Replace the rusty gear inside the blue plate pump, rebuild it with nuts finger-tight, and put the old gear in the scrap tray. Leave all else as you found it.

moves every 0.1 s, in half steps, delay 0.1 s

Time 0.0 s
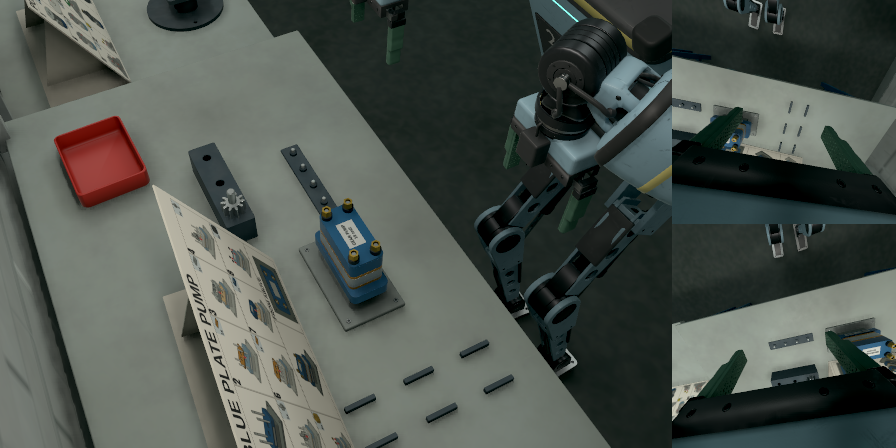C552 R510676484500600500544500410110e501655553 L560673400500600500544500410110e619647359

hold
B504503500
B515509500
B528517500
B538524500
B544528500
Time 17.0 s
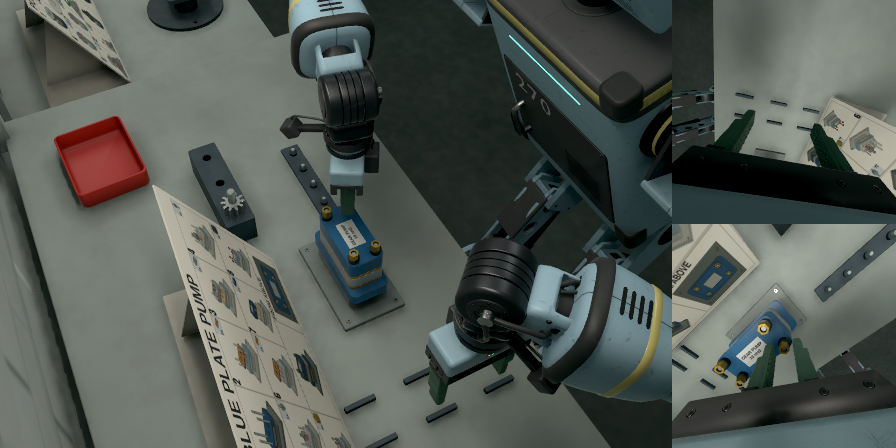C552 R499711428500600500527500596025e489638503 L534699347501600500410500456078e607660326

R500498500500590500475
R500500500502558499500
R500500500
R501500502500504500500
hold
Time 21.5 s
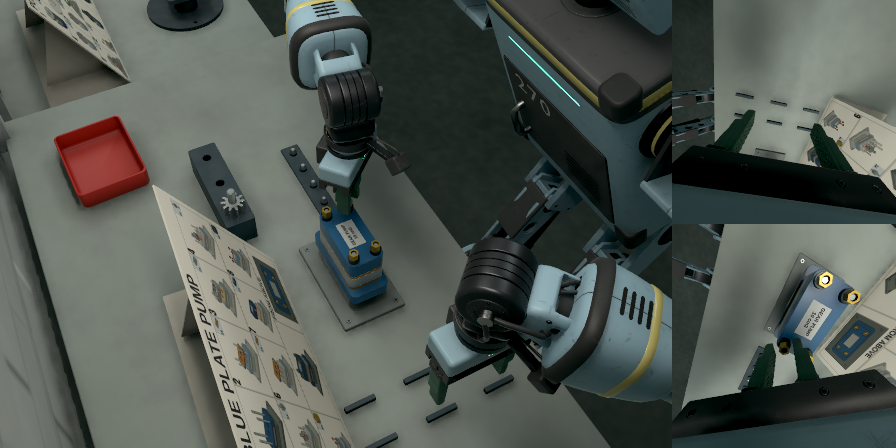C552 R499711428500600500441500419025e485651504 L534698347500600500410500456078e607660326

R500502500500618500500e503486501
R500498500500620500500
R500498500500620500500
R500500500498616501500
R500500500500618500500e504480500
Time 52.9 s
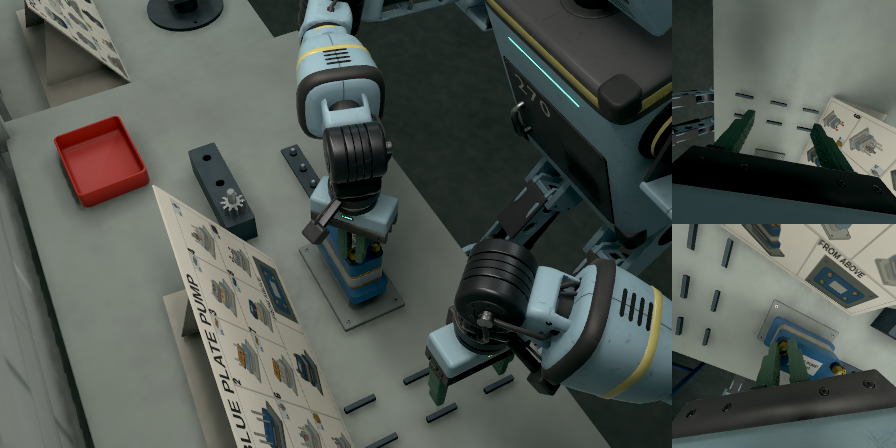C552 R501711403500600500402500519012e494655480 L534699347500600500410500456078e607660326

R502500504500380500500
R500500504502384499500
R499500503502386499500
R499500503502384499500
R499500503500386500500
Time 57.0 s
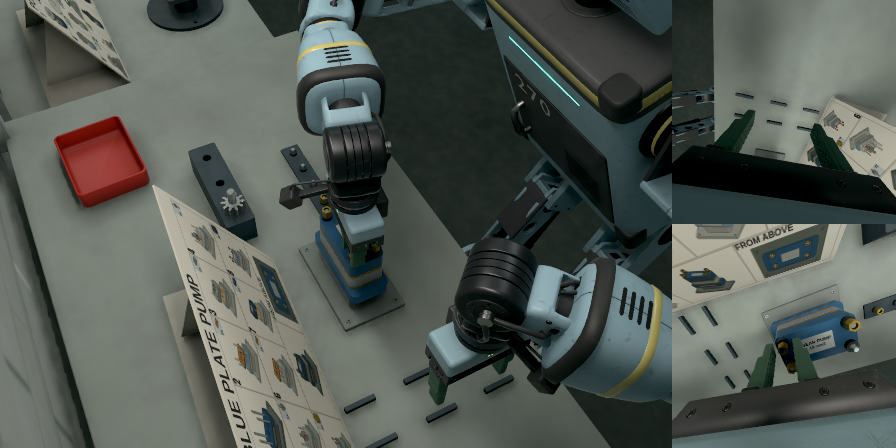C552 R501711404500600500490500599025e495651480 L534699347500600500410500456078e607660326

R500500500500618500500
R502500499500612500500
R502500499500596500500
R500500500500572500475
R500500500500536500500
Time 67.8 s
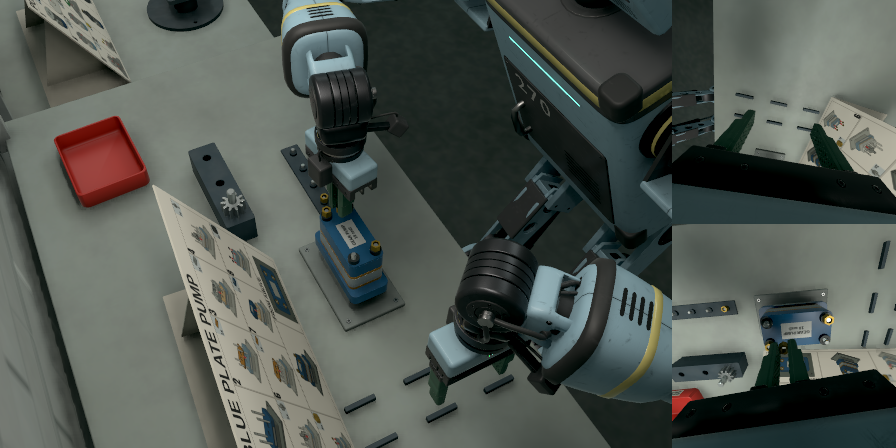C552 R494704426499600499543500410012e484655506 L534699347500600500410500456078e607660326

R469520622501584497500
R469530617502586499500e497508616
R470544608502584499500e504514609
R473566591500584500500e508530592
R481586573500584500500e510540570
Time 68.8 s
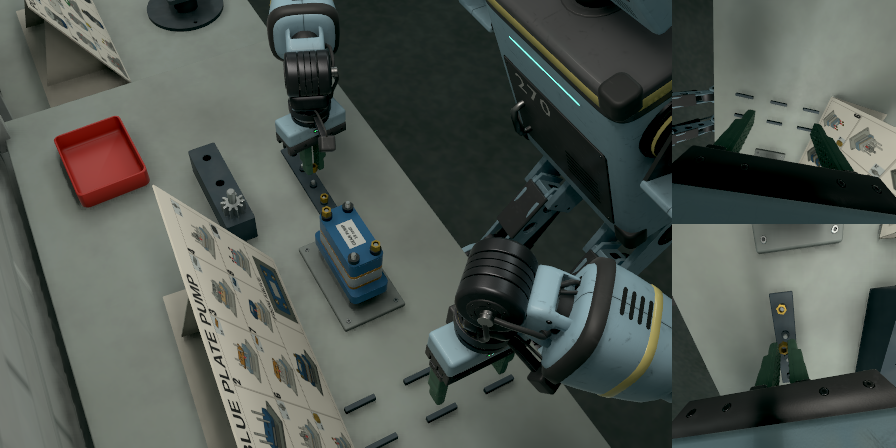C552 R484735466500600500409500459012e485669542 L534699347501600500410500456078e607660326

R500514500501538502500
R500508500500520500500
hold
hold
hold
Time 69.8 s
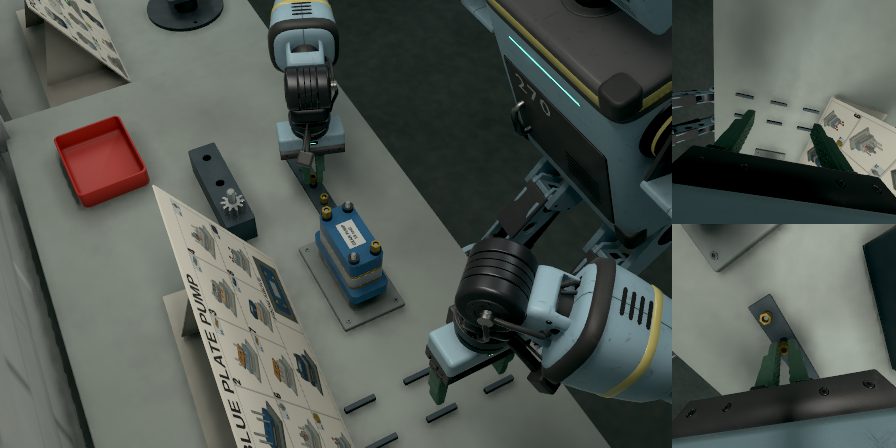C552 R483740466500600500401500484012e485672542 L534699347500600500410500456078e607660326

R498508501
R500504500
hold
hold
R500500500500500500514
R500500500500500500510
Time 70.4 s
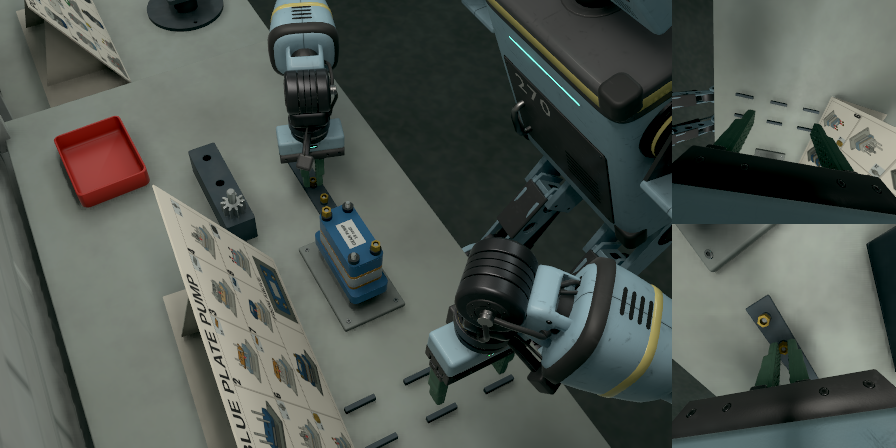C552 R483741466500600500401500484012e485673541 L534699347500600500410500456078e607660326

hold
hold
R500490500
R500476500
R500454494500512500500
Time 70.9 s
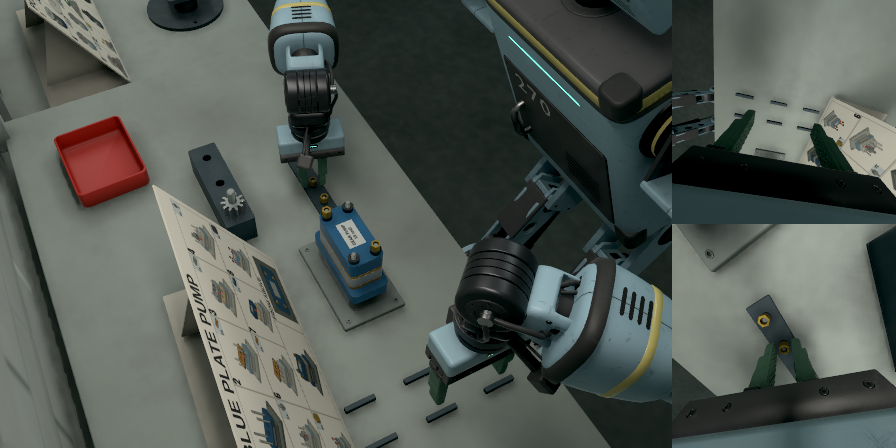C552 R483740466500600500401500484022e485671542 L534699347500600500410500456078e607660326

R503432481500534500500
R509418464500560500500e492460466
R512418445500584500500e491456447
R513424427500598500500e491460428
R513434418502602499500e495464420
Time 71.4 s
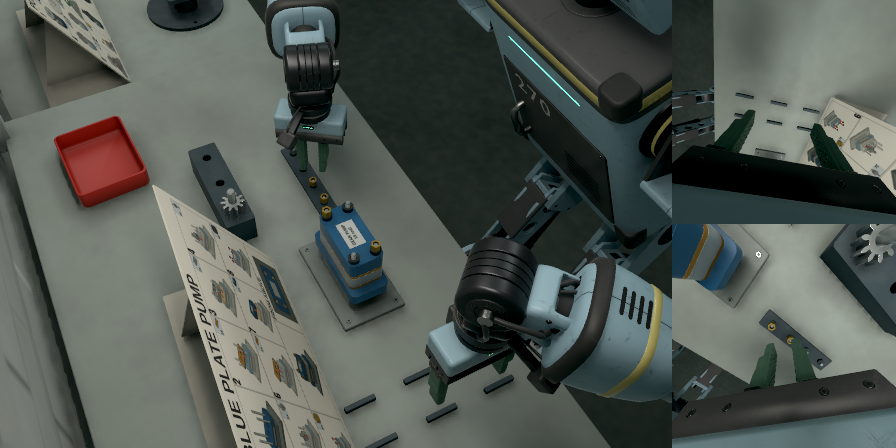C552 R485720456500600500406500535022e483662531 L535698347500600500410500456078e607660326

R513440412502604499500e500464411
R512446410500604500500
R514456410500604500500
R516466413500604500500
R513486432501602502500
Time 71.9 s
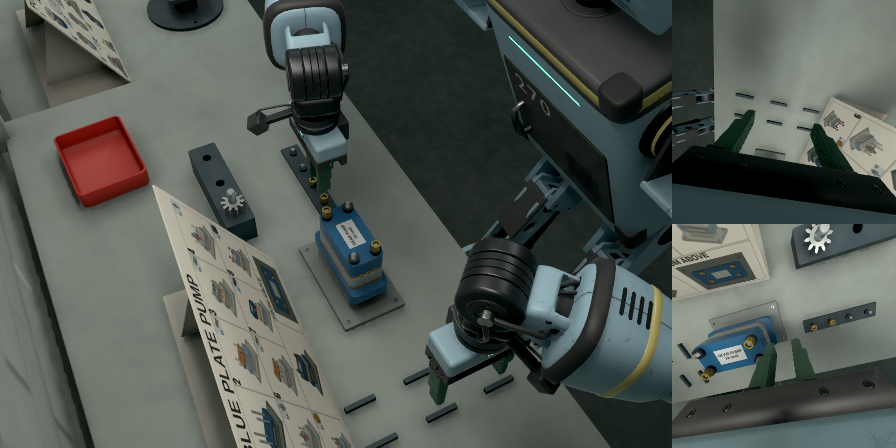C552 R489705432501600500478500597022e484653506 L535699347501600500410500456078e607660326

R508510462501602502500
R503520486498588501500
R499518498498562501500
R500512500500536500500
R500506500500514500500
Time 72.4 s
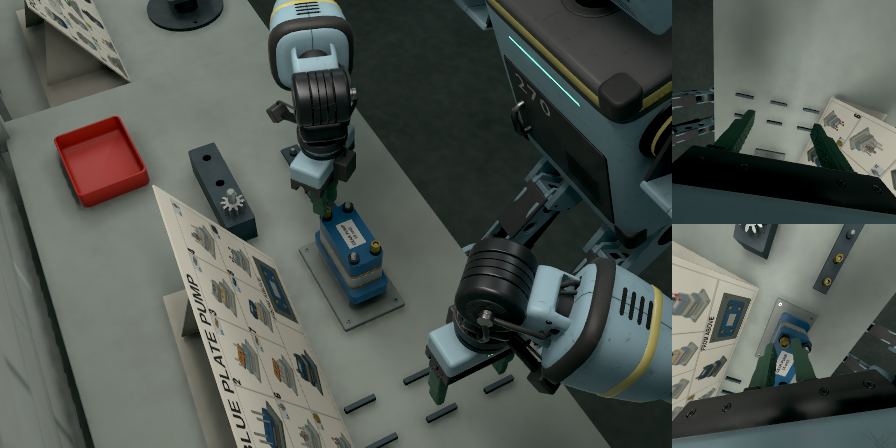C552 R490708424500600500552500586022e486653501 L534699347500600500410500456078e607660326

hold
hold
hold
R503504501
R504508500
R502514499
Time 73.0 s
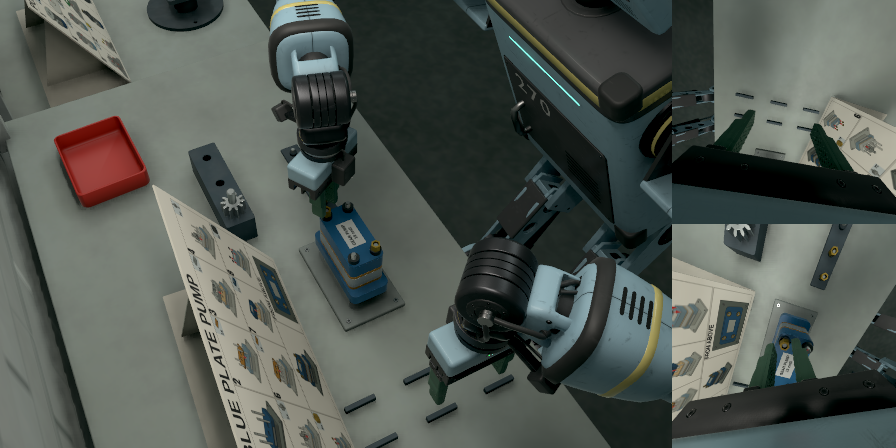C552 R491709424500600500554500584022e485654501 L534699347500600500410500456078e607660326

R502514499
R502512499
R502508499
hold
hold
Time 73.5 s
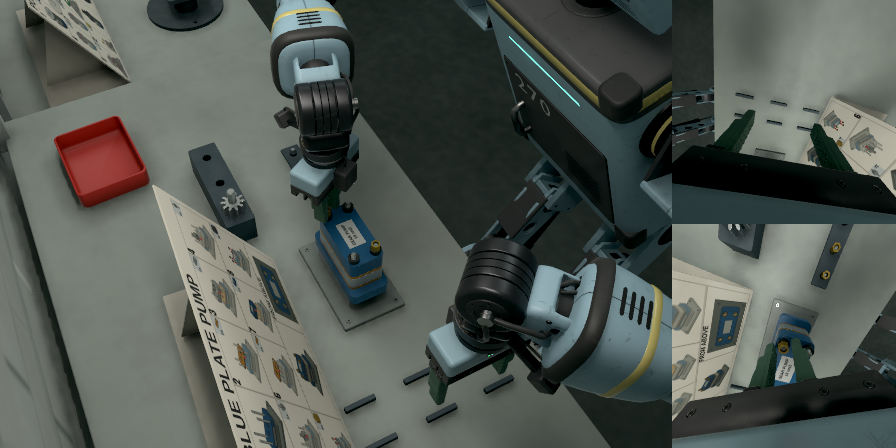C552 R491712424500600500554500584022e485655501 L534699347500600500410500456078e607660326

R500500500500500500478
hold
hold
hold
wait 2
R501498502500454500500e500496500
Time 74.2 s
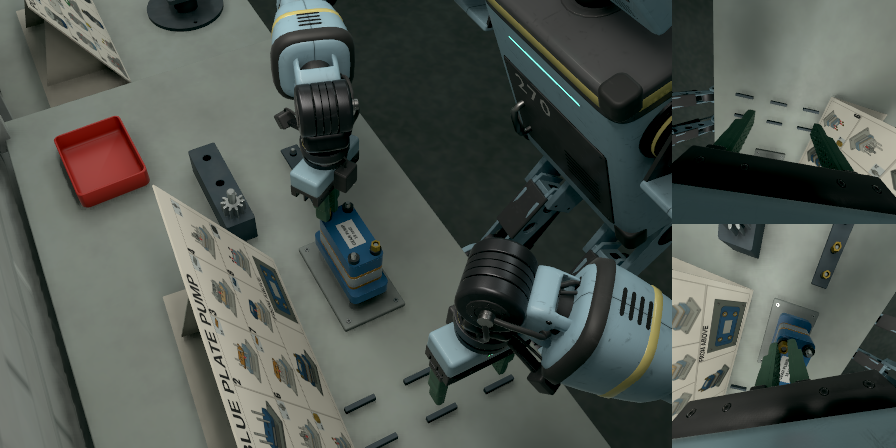C552 R491712424500600500554500584012e485655501 L534699347500600500410500456078e607660326

R501498502500406500500
R501498502500390500500
R501498502500390500500
R501498502500390500500
R500498500500388500500
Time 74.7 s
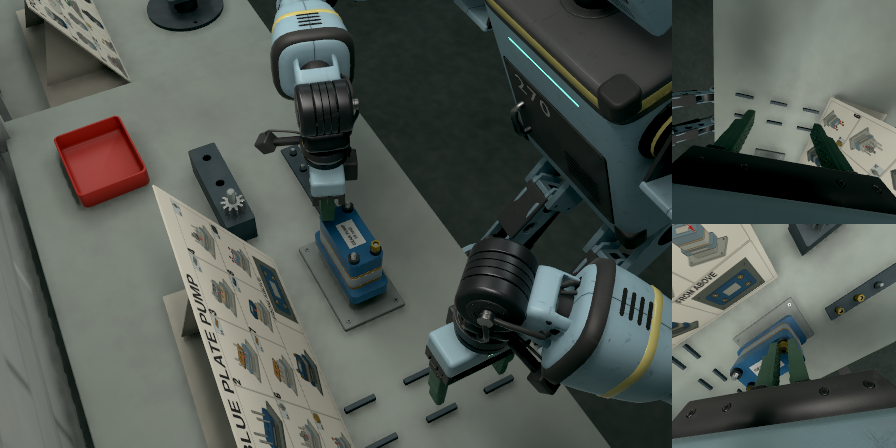C552 R491712424500600500472500596012e485657501 L534699347500600500410500456078e607660326

R500498500500388500500
R500498500500388500500e500502500
R502498499500390500500
R502498499500388500500
R502500499500388500500
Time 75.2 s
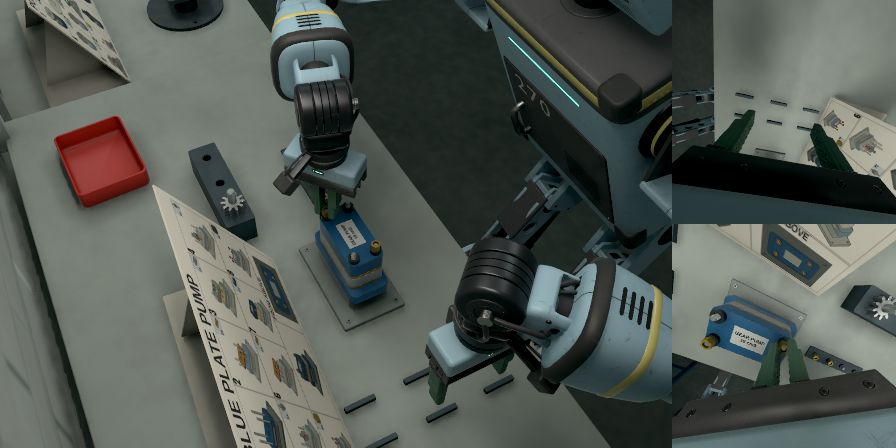C552 R491712424500600500403500522012e485659501 L534699347500600500410500456078e607660326

R502500499500388500500
R502500499500390500500
R502498499500390500500e500500500
R502500499500388500500
R504500498502388499500
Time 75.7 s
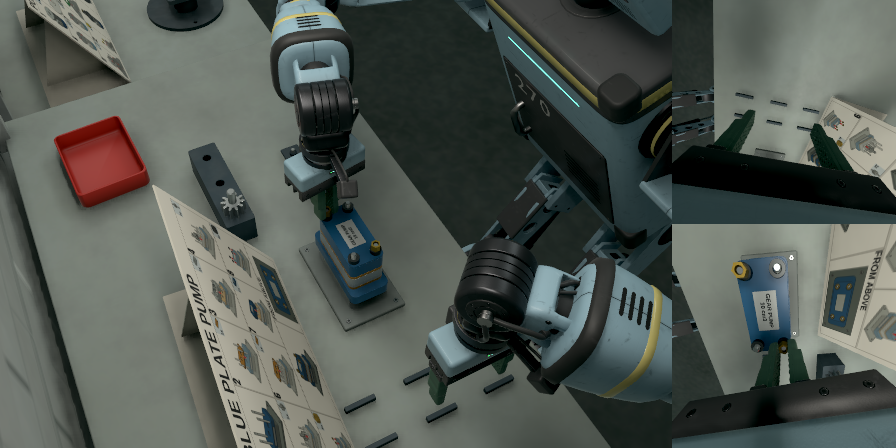C552 R490711424499600500432499426012e485660501 L534699347501600500410500456078e607660326

R504498500502388499500
R504498500499388498500
R504498500499388498500
R504498500502388499500
R504498500502390499500e501496502
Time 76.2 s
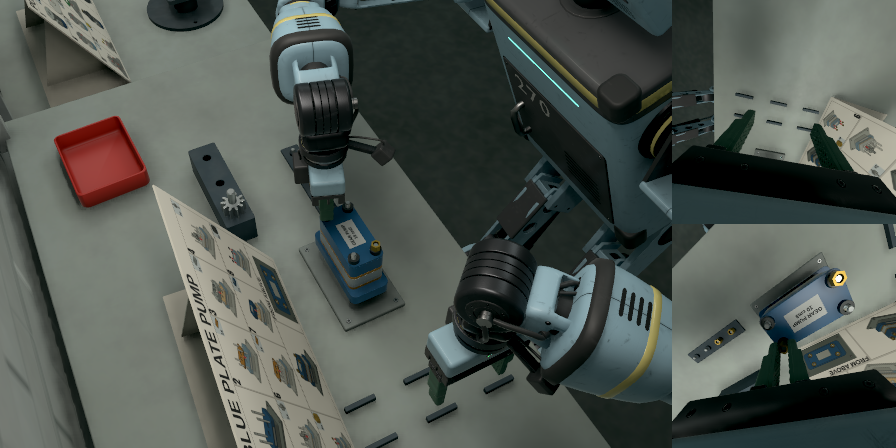C552 R490711424500600499531500405012e485662501 L534699347501600500410500456078e607660326

R503498503500392500500
R503498503500404500500
R503498503502418499515
R503498503502452499513
hold
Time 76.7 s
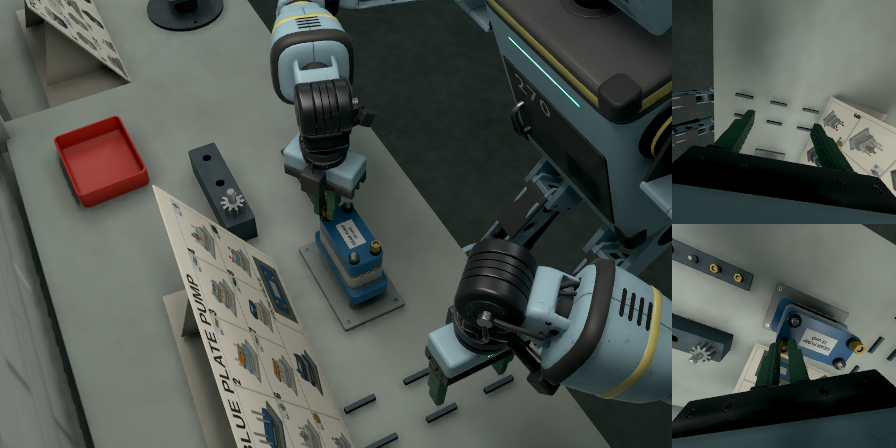C552 R491711424500600500593500463024e485662501 L534699347501600500410500456078e607660326

R500502500500498500500
hold
R500500500
hold
hold
hold
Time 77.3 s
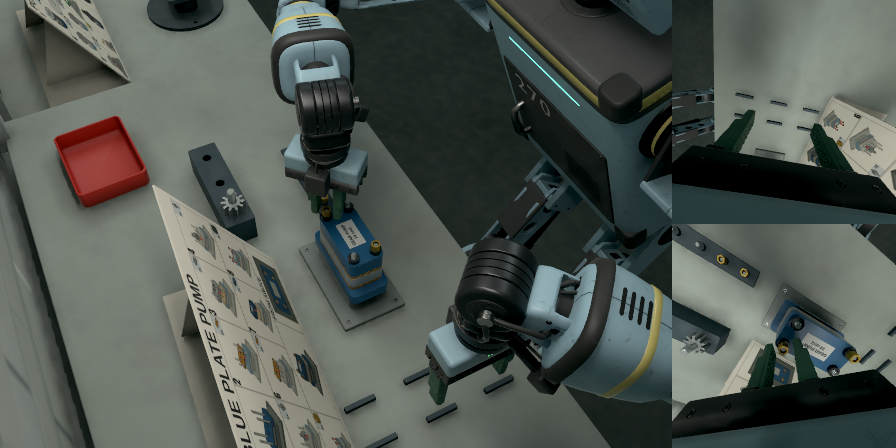C552 R491711424500600500594500465025e485662501 L535699347500600500410500456078e607660326

R500500500500548500500
R500500500500596500500
R500500500500610500500
R500500500500612500500
R500502500500612500500e501492497
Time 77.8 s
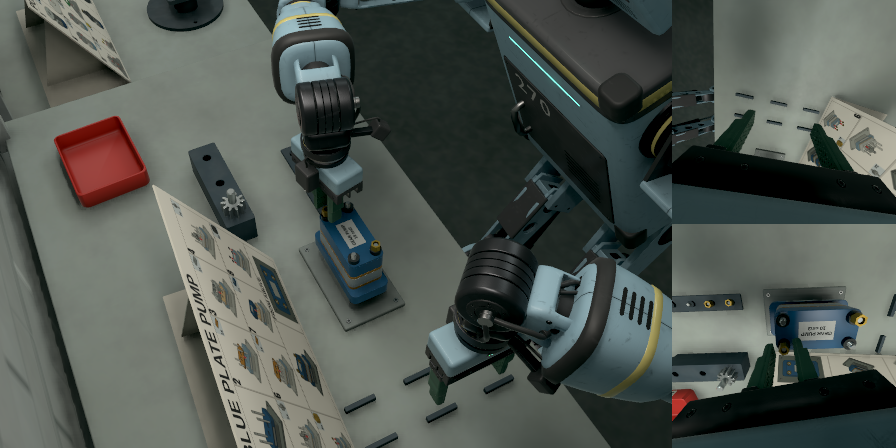C552 R491711424500600500542500409025e485661501 L534699347500600500410500456078e607660326

R500502500500612500500
R500500500499612498500
R500500500499612498500
R500500500500616500500
R499500498501616502500
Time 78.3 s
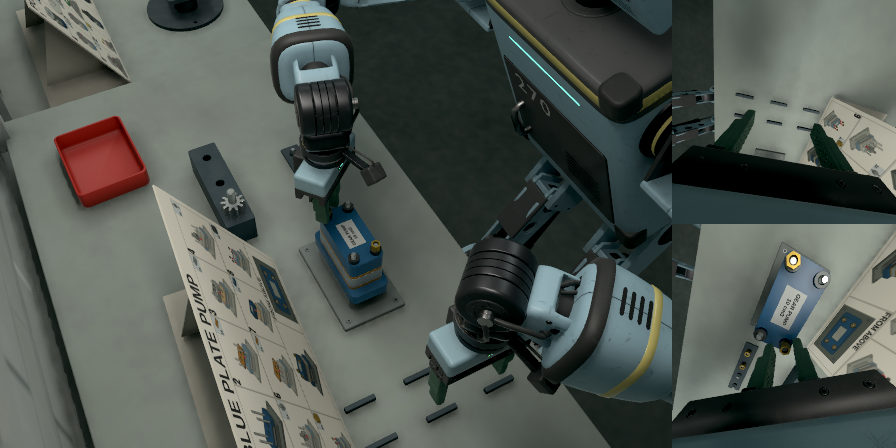C552 R491711424500600500441500419025e485660501 L534699347500600500410500456078e607660326

R499500498500616500500e501488502
R500500500500614500500
R501498502500612500500
R501500502500612500500
R500500500500612500500
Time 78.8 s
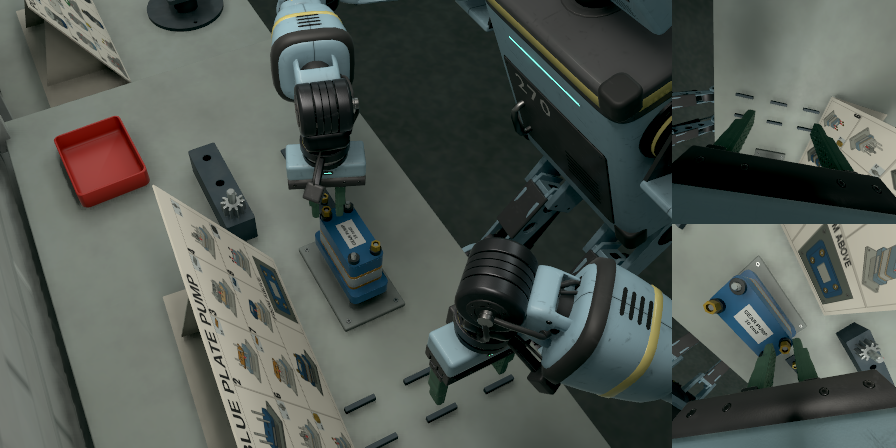C552 R491711424500600500401500515025e485658501 L534699347500600500410500456078e607660326

R500500500500614500500
R500500500500612500500
R500500500500612500500
R500500500500612500500e502486499
R500500500500612500500
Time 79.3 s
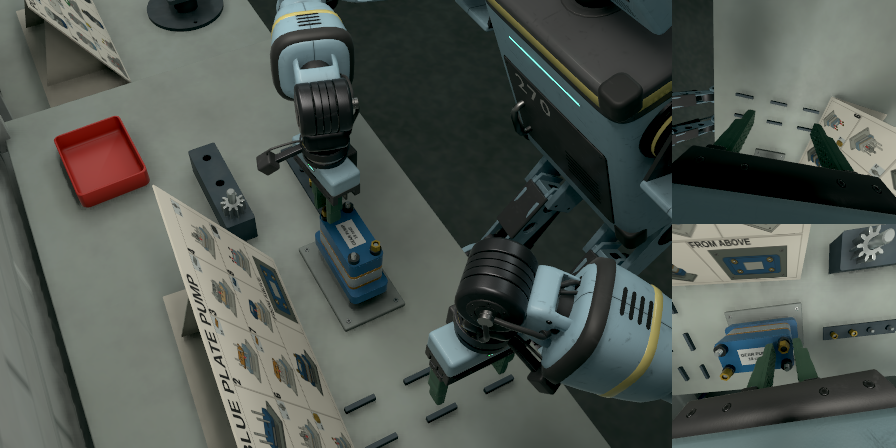C552 R491711424500600500465500594025e485657501 L534699347500600500410500456078e607660326

R500500500500614500500
R500502500500616500500
R500500500500614500500
R500500500500600500500
R498500501502578499475
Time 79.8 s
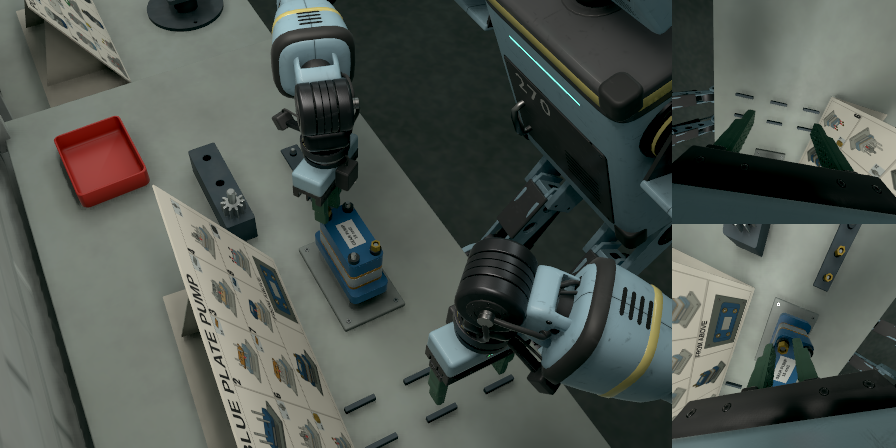C552 R491712424500600500564500577025e485655501 L534699347500600500410500456078e607660326

R500500500502542499500
R500500500500512500500
hold
hold
hold
R503500501500452500500
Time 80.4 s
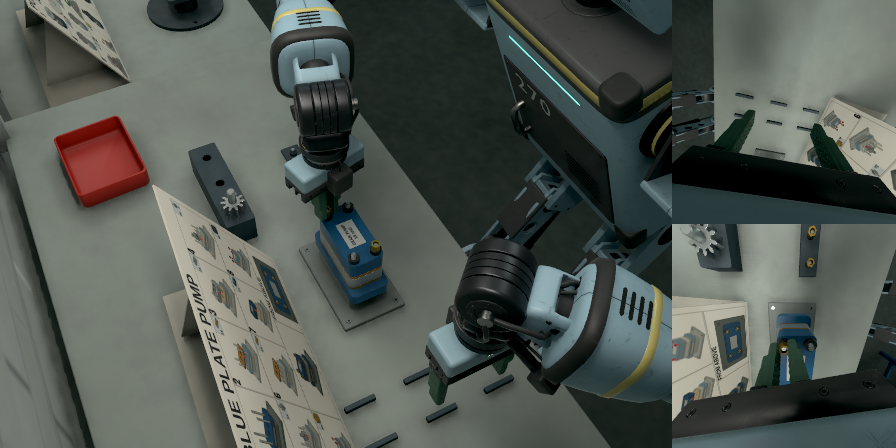C552 R491712424500600500577500564012e485654501 L534699347500600500410500456078e607660326

R503500501500404500500
R503500501500386500500e499504498
R503500501500386500500
R503500501500386500500
R503500501500386500500
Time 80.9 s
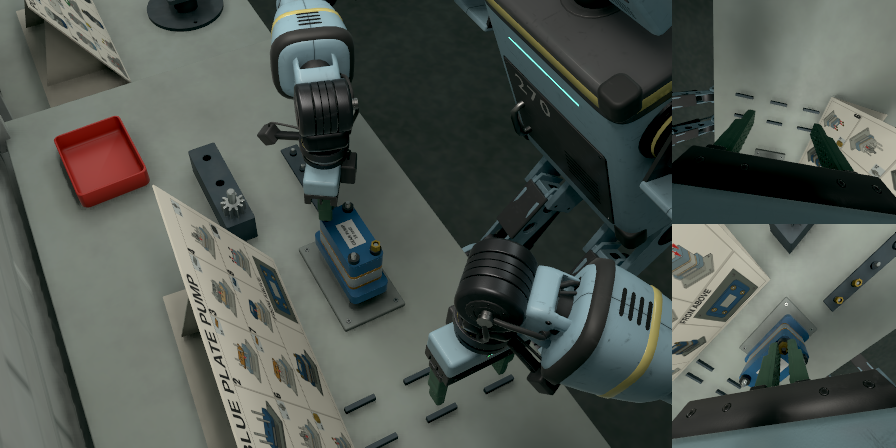C552 R491711424500600500490500600012e485656501 L534699347500600500410500456078e607660326

R503500501500384500500
R503500501502386499500
R503500501502386499500
R503500501500384500500e500502500
R503500501500384500500
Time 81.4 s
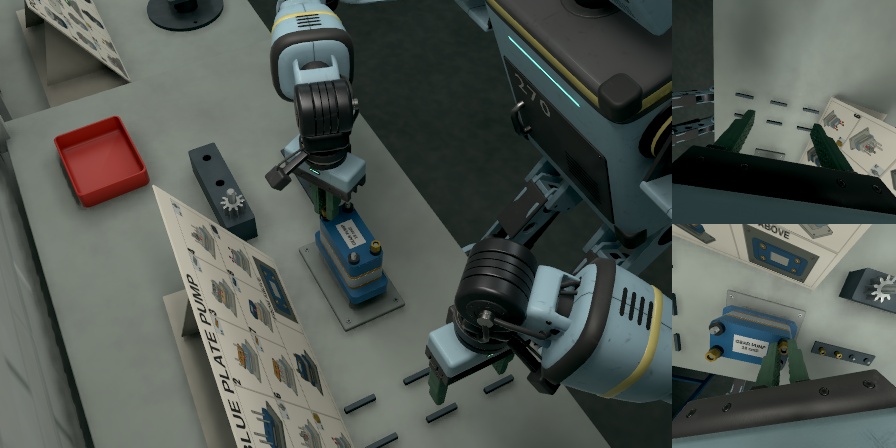C552 R490711424500600500408500539012e485658501 L534699347500600500410500456078e607660326

R503500501500386500500
R503500501500386500500
R503500501502384499500
R503500501502386499500
R503500501500384500500
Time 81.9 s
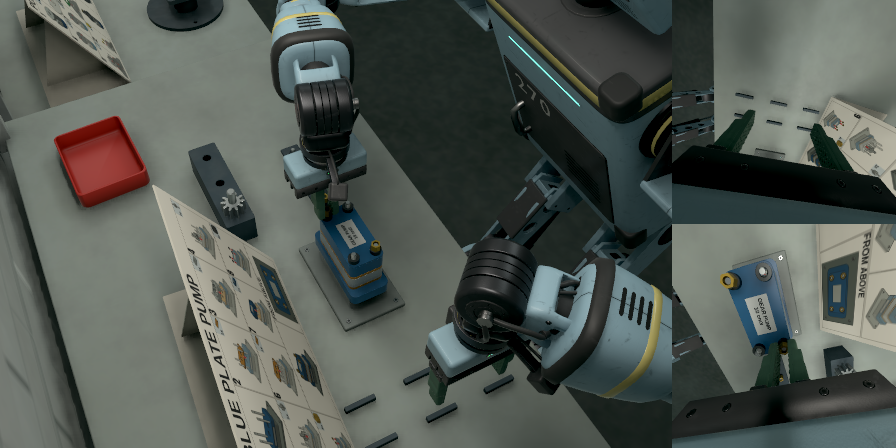C552 R490711424499600500421500439012e485660501 L534699347501600500410500456078e607660326

R503500501500384500500
R503500501502384499500e500498500
R503500501502384499500
R503500501502386499500
R503500501502386499500
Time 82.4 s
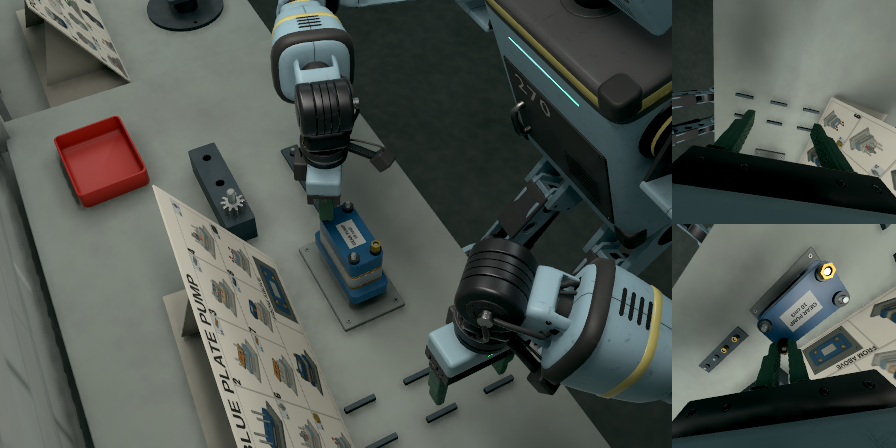C552 R491711424499600500516500401012e485661501 L534699347500600500410500456078e607660326

R503500501502384499500
R503500501500386500500
R503500501500398500500
R503502501502414499515
R503502501502448499513
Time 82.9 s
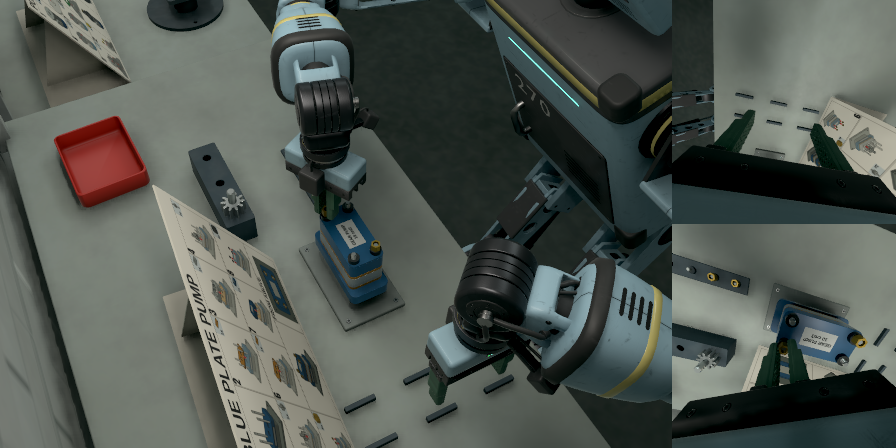C552 R491711424500600500590500457016e485662501 L534699347500600500410500456078e607660326

R502502499500480500500
hold
hold
hold
R500498500500548500500
R500498500500596500500e501488502
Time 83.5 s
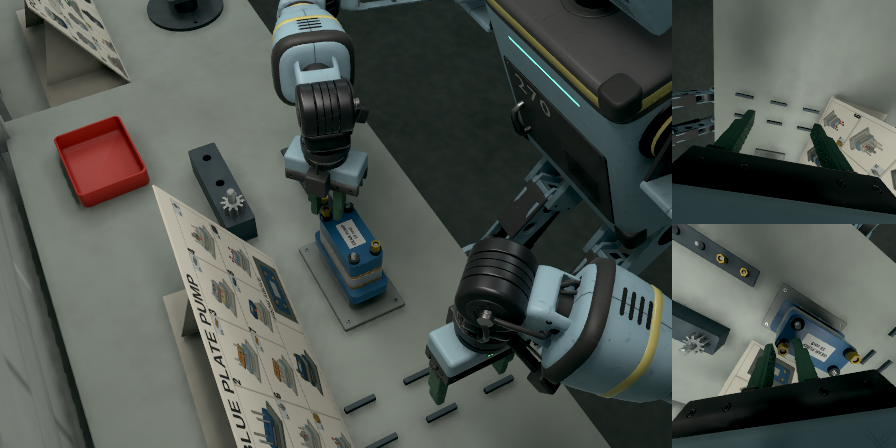C552 R491712424500600500592500461025e485662501 L534699347500600500410500456078e607660326

R500498500500610500500
R498498501500612500500
R500500500499612498500
R500500500499612498500
R500500500500612500500
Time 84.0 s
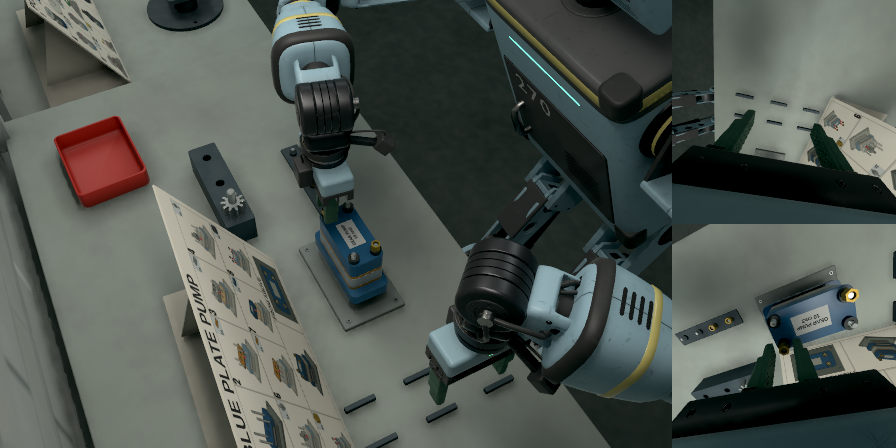C552 R491711424500600500512500401025e485661501 L534699347501600500410500456078e607660326

R500500500500612500500
R500500500500612500500
R501500502500612500500e500490504
R501500502500614500500
R500500500500612500500
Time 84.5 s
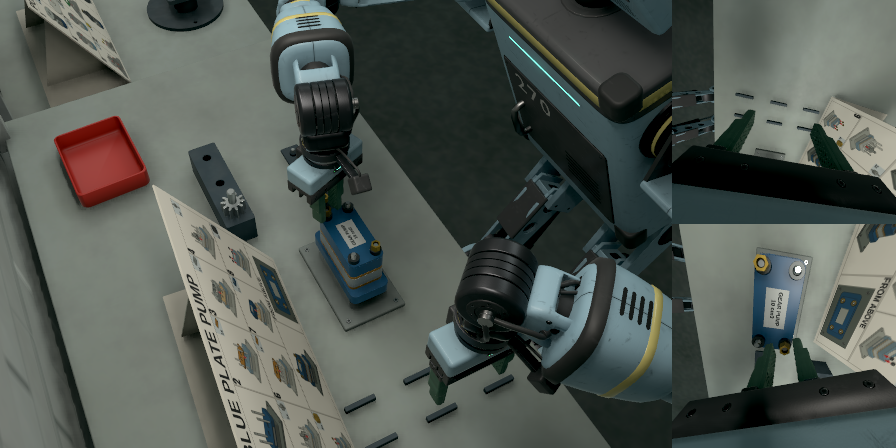C552 R491711424500600500418500442025e485659501 L534699347501600500410500456078e607660326

R500500500500612500500
R500500500500614500500
R500500500500612500500
R500500500500612500500e502486499
R500500500500612500500
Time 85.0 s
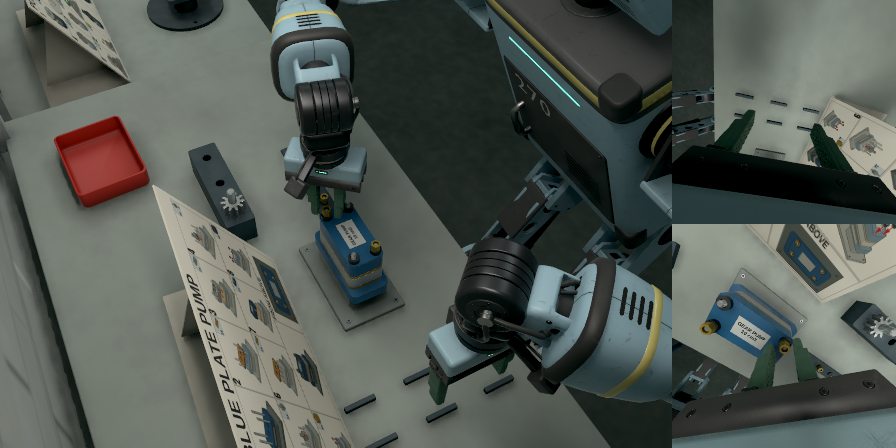C552 R491711424500600500410500543025e485658501 L534699347500600500410500456078e607660326

R499498498500614500500
R500502500500614500500
R500500500500616500500
R498500501500618500500
R498500501500618500500
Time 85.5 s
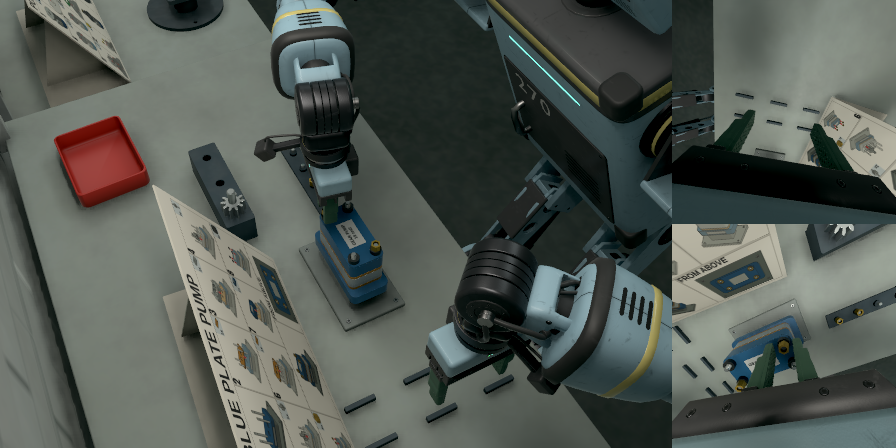C552 R491711424500600500496500600025e485656501 L534699347501600500410500456078e607660326

R500500500500614500500
R500498500500600500500e502486499
R500498500500578500475
R500500500500544500500
hold
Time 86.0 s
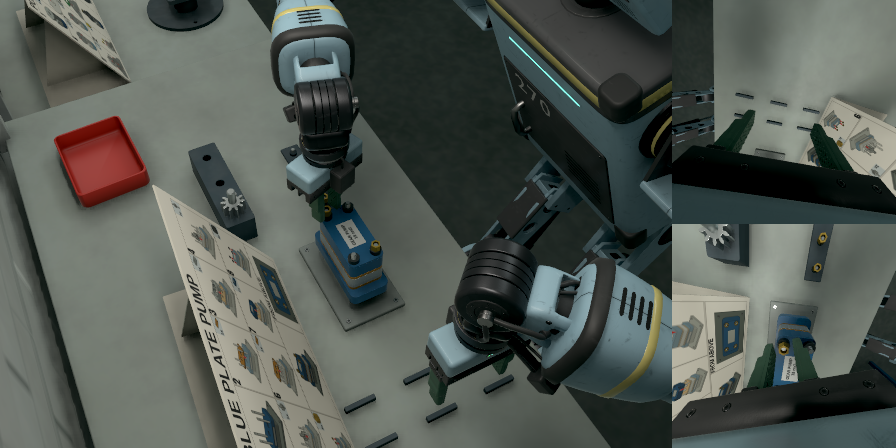C552 R491711424500600500575500566025e485654501 L535699347500600500410500456078e607660326

hold
hold
hold
hold
hold
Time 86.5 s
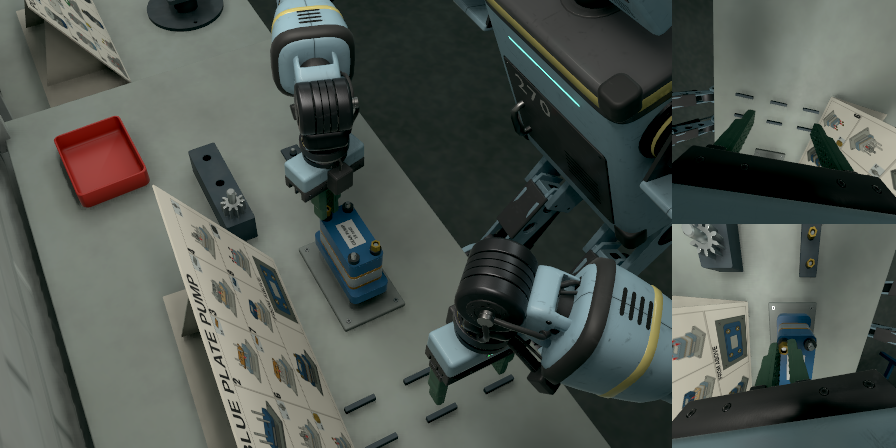C552 R491711424500600500577500564012e485654501 L534699347500600500410500456078e607660326

hold
hold
R503500501500450500500
R503500501502400499500
R503500501502382499500
R503500501500382500500
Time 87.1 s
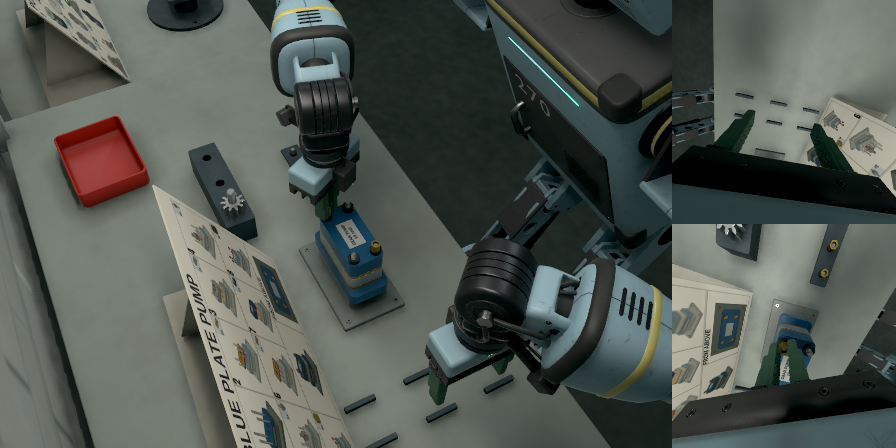C552 R491711424500600500539500592012e485655501 L534699347501600500410500456078e607660326

R503500501500384500500
R503500501500386500500
R503500501502386499500
R503500501502386499500e500502500
R503500501500386500500
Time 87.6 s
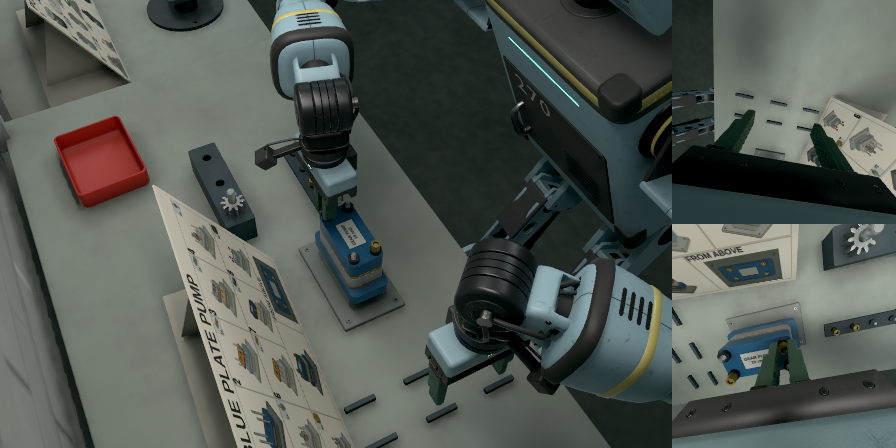C552 R491711424500600500437500578012e485657501 L534699347501600500410500456078e607660326

R503500501500386500500
R503500501502386499500
R503500501502386499500
R503500501500386500500
R503500501499388498500
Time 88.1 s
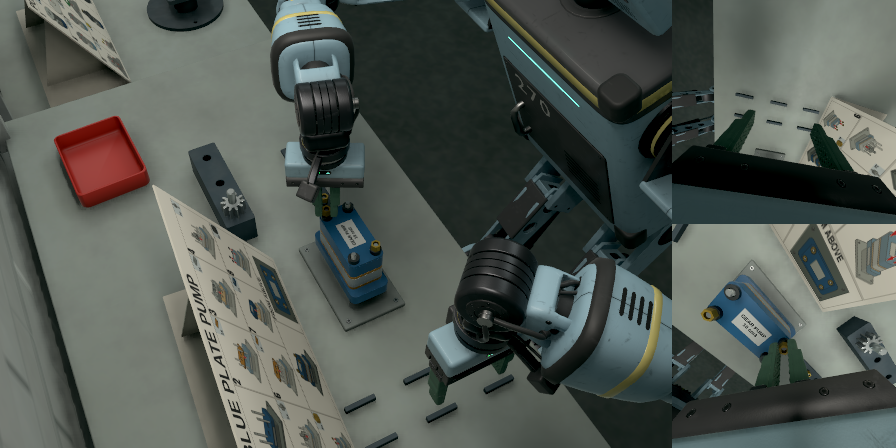C552 R490711424499600500402499481012e485659501 L534699347500600500410500456078e607660326

R503500501502388499500e501500497
R503498501500386500500
R503498501500386500500
R503498501502388499500
R503498501502386499500
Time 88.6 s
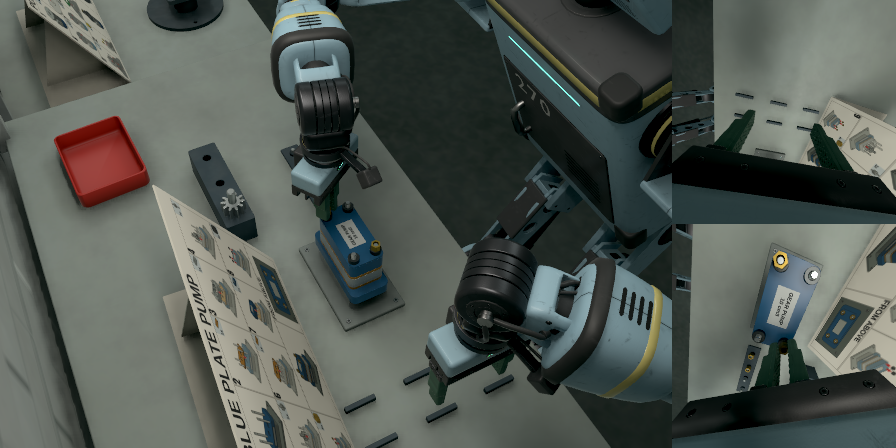C552 R491711424499600500468499405012e485660501 L534699347501600500410500456078e607660326

R503498501500386500500
R503498501500386500500
R503498501502388499500
R502500499502390499500
R503500501500402500500e500496500
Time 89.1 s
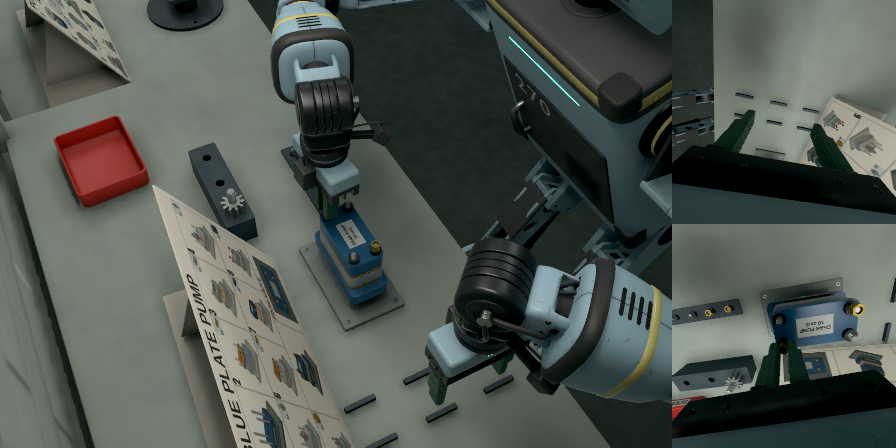C552 R491711424500600500568500426012e485662501 L534699347501600500410500456078e607660326

R503500501500422500515
R503500501502456499513
R502498499500484500500
R500500500
hold
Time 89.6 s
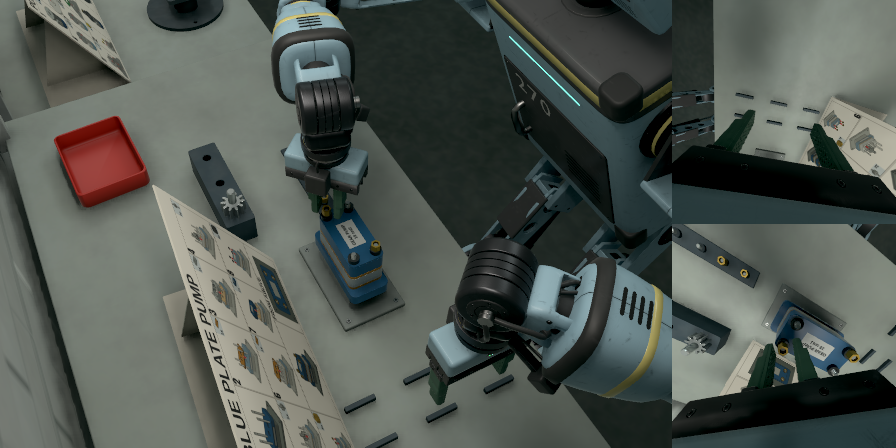C552 R491711424500600500594500466025e485661501 L535699347500600500410500456078e607660326

hold
hold
R500500500500548500500
R500498500500596500500
R500498500500610500500
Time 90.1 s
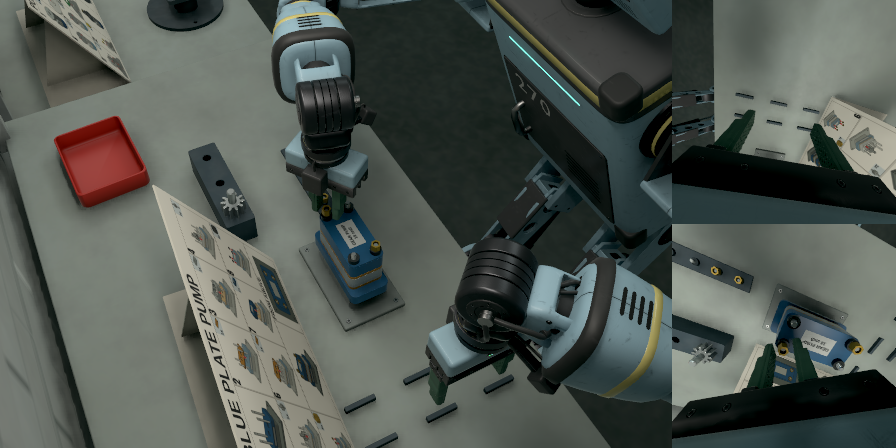C552 R491711424500600500576500435025e485661501 L534699347500600500410500456078e607660326

R499500498499612498500
R499500498499612498500
R500500500500614500500
R500500500500612500500e500492500
R500500500500612500500
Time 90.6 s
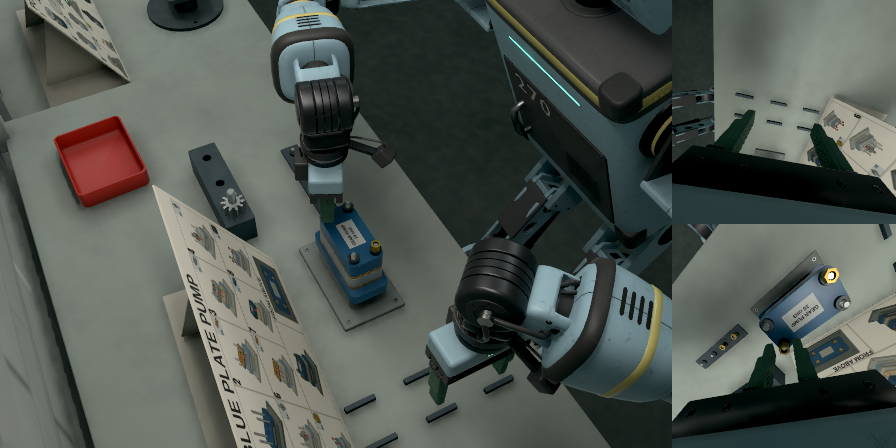C552 R491711424500600500480500402025e485661501 L534699347500600500410500456078e607660326

R498500501500612500500
R500500500500612500500
R500500500500614500500e501492502
R500500500500614500500
R500500500500612500500
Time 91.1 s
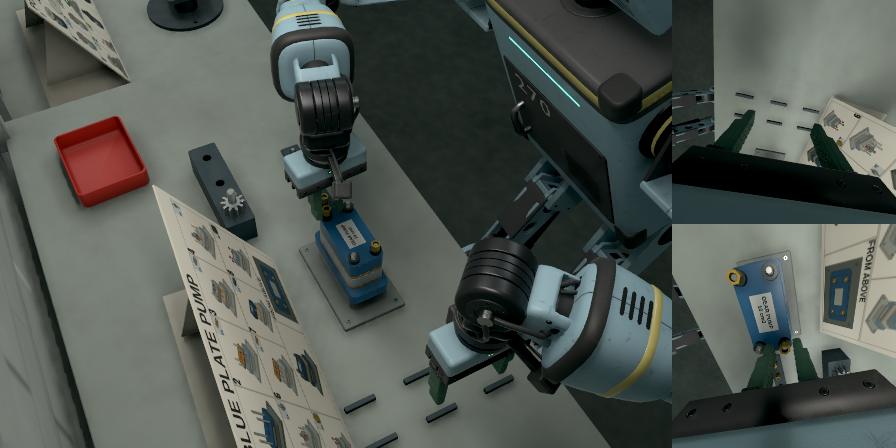C552 R491711424500600500404500471025e485659501 L534698347500600500410500456078e607660326

R500500500500612500500
R499498498500612500500
R502500499500612500500e502488499
R502500499500612500500
R500500500500612500500
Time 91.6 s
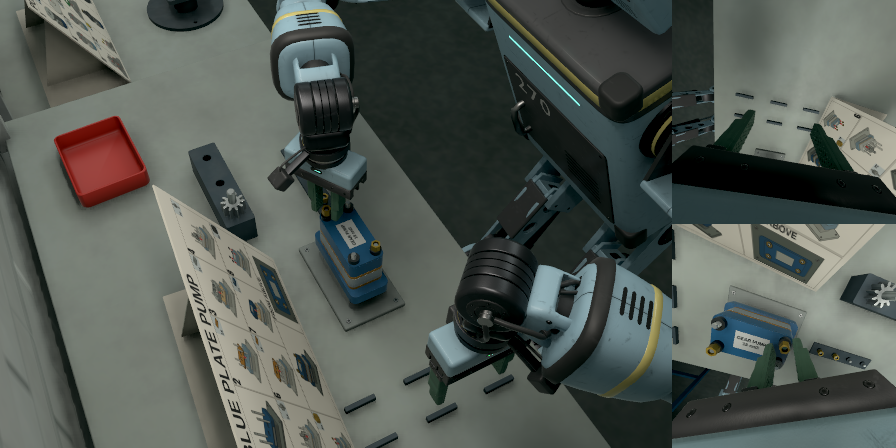C552 R491711424500600500428500570025e485657501 L534698347500600500410500456078e607660326

R498500501500612500500
R498498501500614500500
R501500502500612500500
R501502502500612500500e501488502
R500502500500610500500
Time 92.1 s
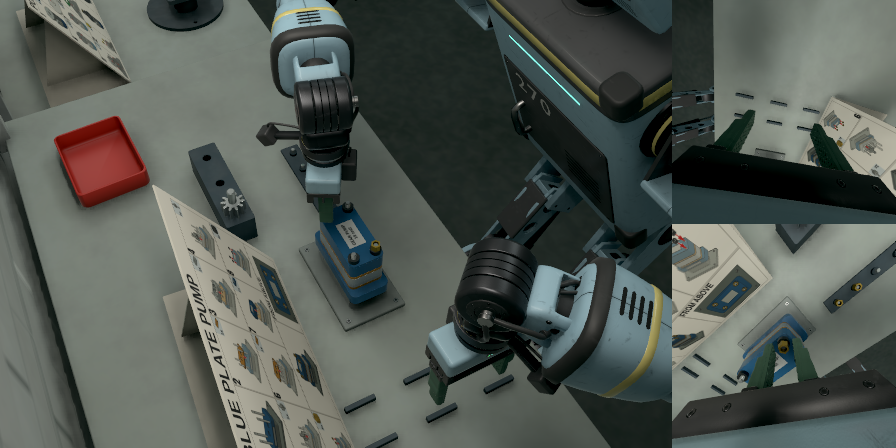C552 R491711424500600500527500596025e485655501 L534699347500600500410500456078e607660326

R500500500500600500500
R500500500500584500475
R500500500500550500500
R500498500500516500500
hold
